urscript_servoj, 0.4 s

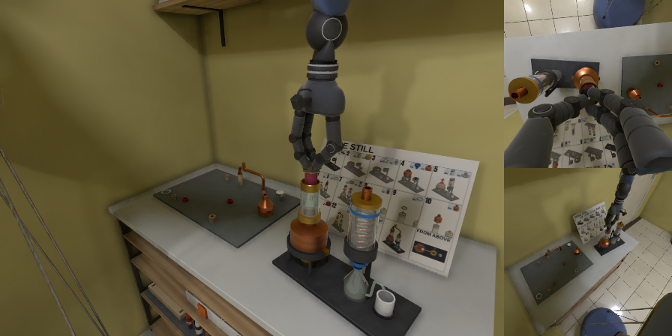R joints 90 71 -107 114 -72 -4 52, 615 -475 313, 1 7 -100, 17 98 7, 0, tips 0 -12 177, 15 8 179, -15 6 178. Torso joints 943. Base. Camera 102 -747 535, 68 62 -38, 65 -75 -5
servoj([1.5764, 1.2330, -1.8620, 1.9825, -1.2560, -0.0755, 0.9026])
rq_move(255)
set_thumb([0.000, -0.012, 0.177])
set_index([0.015, 0.008, 0.179])
set_middle([-0.015, 0.006, 0.178])
set_torso([0.943])
set_base([0.000, 0.000, 0.0000])

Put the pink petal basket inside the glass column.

servoj([1.5646, 1.2292, -1.8728, 1.9760, -1.2365, -0.0856, 0.8973])
set_thumb([0.000, -0.009, 0.176])
set_index([0.015, 0.006, 0.178])
set_middle([-0.015, 0.004, 0.178])
set_base([0.000, 0.000, 0.0001])
